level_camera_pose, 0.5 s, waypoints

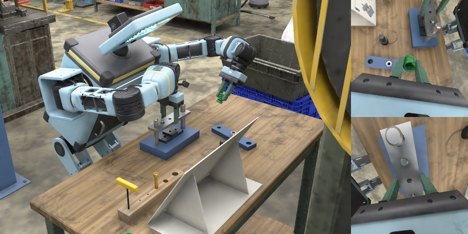R -29 821 1575, 0 100 0, 79 0 -61, 54. L 192 765 1670, -48 81 -35, -58 0 81, 29. Base. Camera 940, 0 46 89, 100 1 0
R493705644500600500579500439054 L548691668452581465442500581029 B500500500

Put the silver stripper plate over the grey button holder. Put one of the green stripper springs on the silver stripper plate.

R493710644500600500579500439044 L548691668452581465442500581000
